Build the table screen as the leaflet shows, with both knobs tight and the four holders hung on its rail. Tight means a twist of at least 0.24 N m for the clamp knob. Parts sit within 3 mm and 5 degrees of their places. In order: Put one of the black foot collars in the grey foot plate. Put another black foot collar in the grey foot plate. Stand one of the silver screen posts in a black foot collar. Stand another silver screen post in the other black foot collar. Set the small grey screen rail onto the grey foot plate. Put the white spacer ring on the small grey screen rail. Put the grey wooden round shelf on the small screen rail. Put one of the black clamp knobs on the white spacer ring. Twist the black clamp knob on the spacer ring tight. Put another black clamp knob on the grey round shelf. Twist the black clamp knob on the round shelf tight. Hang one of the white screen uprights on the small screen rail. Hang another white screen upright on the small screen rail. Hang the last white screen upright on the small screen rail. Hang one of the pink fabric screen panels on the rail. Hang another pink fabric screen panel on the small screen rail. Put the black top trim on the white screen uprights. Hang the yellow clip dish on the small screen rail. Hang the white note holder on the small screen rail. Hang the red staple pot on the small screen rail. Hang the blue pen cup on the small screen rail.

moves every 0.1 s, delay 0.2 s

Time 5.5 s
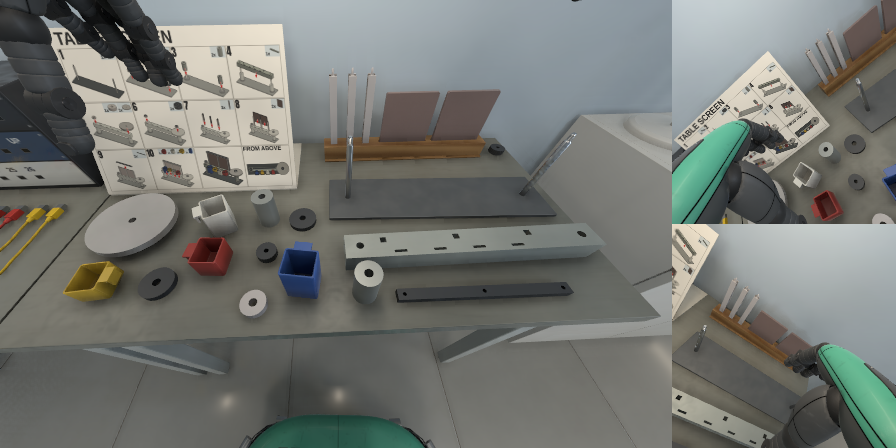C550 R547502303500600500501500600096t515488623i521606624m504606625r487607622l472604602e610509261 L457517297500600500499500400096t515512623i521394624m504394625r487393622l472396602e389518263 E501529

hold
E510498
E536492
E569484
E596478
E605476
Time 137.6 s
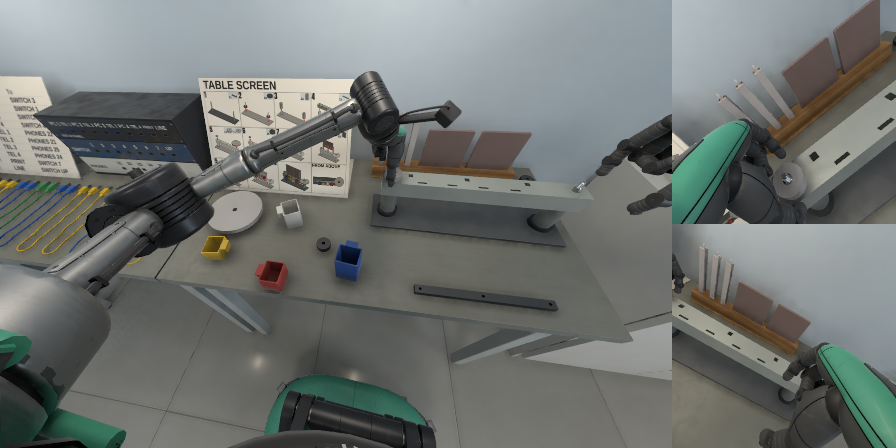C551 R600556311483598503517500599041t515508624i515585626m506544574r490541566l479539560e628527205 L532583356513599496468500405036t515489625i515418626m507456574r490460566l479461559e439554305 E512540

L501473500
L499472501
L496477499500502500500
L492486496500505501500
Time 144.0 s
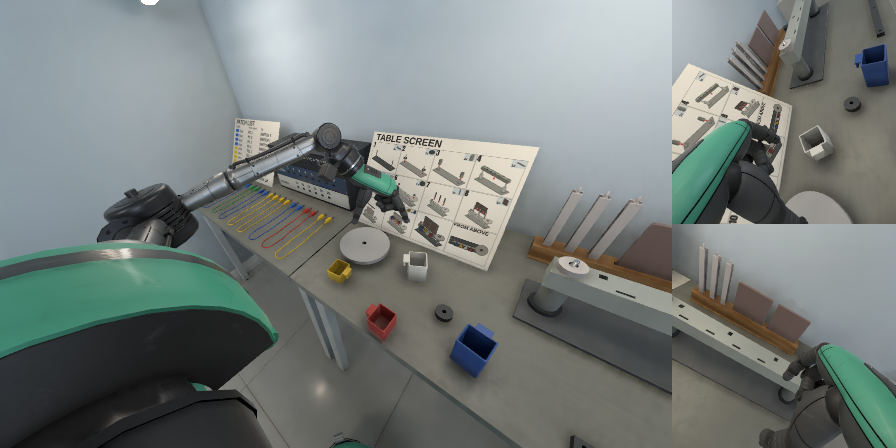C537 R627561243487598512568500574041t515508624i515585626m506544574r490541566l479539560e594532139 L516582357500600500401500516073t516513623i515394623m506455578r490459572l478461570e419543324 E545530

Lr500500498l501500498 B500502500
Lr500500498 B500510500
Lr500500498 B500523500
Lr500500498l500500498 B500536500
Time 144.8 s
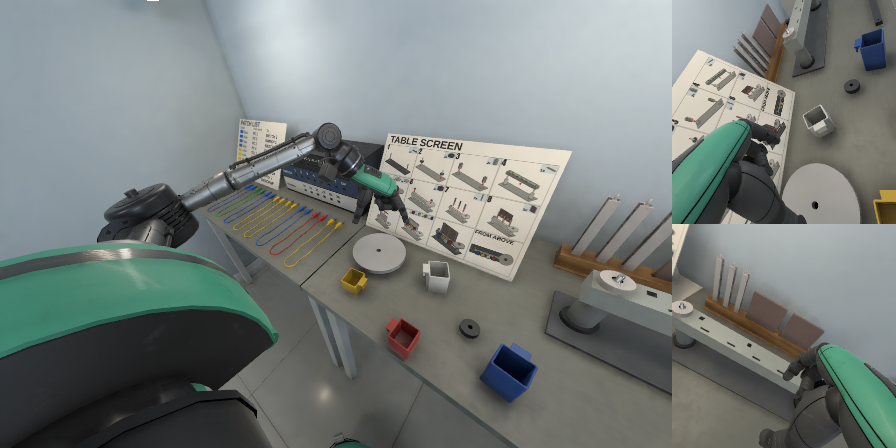C537 R625562244487598512567500574041t515508624i515585626m506544574r490541566l479539560e593533138 L513583358500600500401500515071t515512623i515394623m506456574r490460566l479461560e419545323 E545530

B500556500
B500550500
B500542500
B500531500
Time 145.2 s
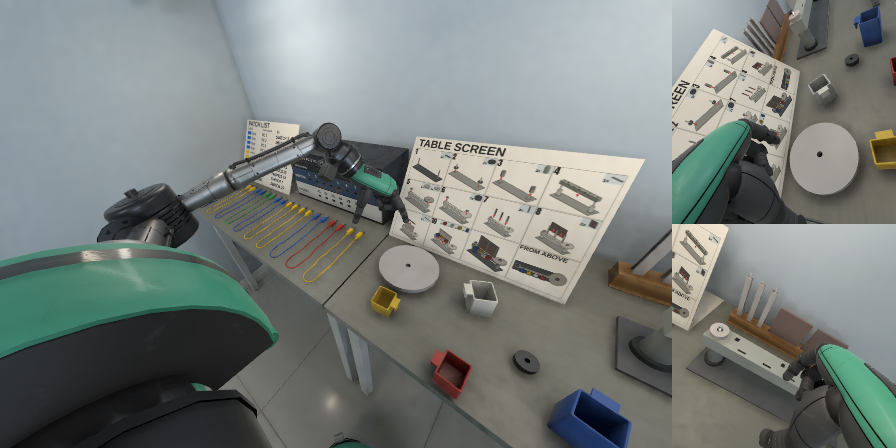C538 R624560243487598512568500574041t515508624i515585626m506544574r490541566l479539560e593531137 L512582358500600500401500516071t515512623i515394623m506456574r490460566l479461560e418543323 E545530

B500519500
hold
hold
hold
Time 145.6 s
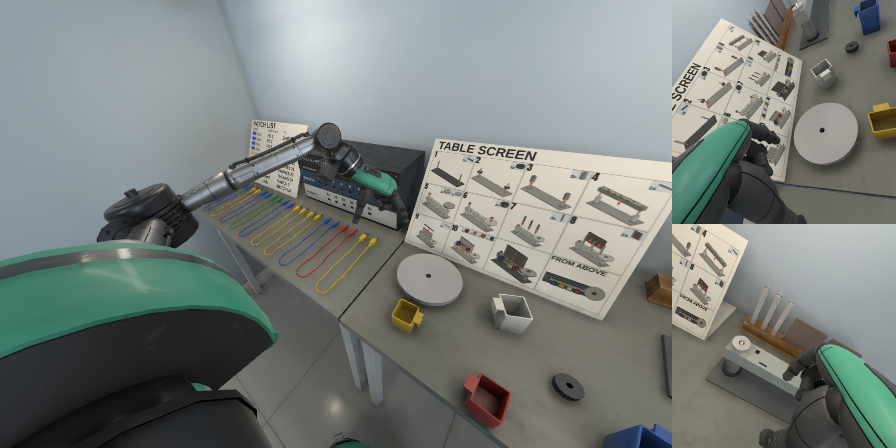C538 R624563242487599512567500574041t515508624i515585626m506544574r490541566l479539560e592534137 L511585356500600499401500515071t515512623i515394623m506456574r490460566l479461560e416546322 E545530

hold
hold
hold
hold
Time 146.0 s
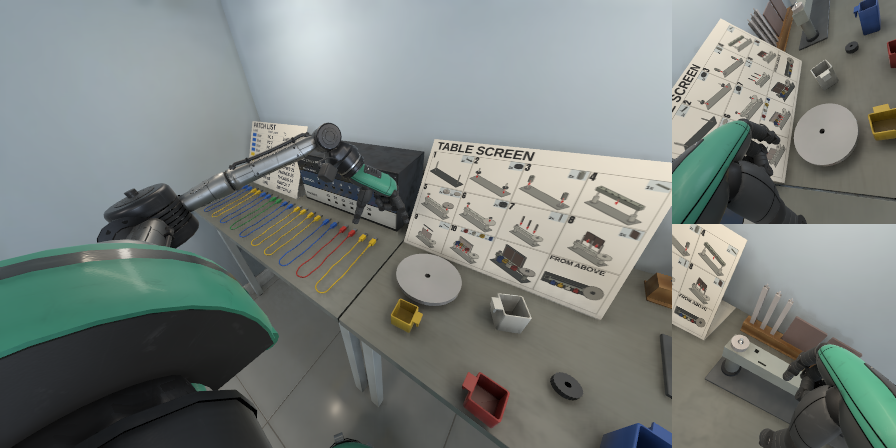C537 R626564243487598512568500573041t515508624i515585626m506544574r490541566l479539560e591534139 L515585358500600500401500516071t515512623i515394623m506456574r490460566l479461560e418546326 E545530

hold
E497501
E479509
E452519
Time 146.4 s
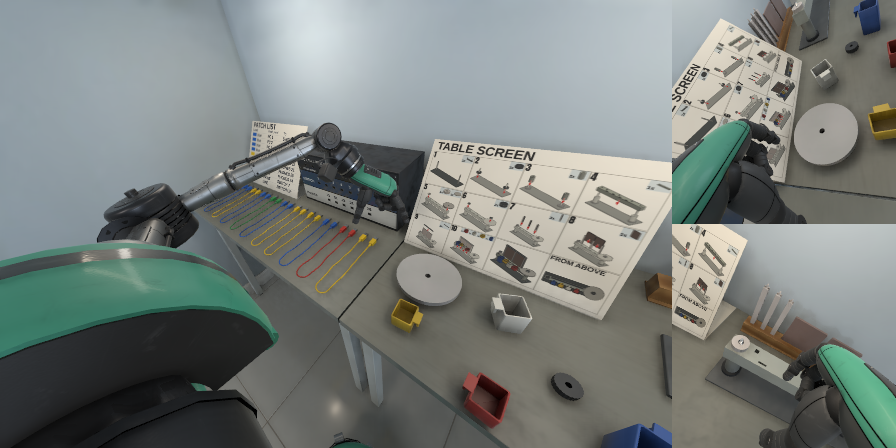C537 R626564243487598512568500573041t515508624i515585626m506544574r490541566l479539560e592534139 L515585358500600500401500516071t515512623i515394623m506456574r490460566l479461560e418546326 E545530

E428529
E423531
E442524
hold
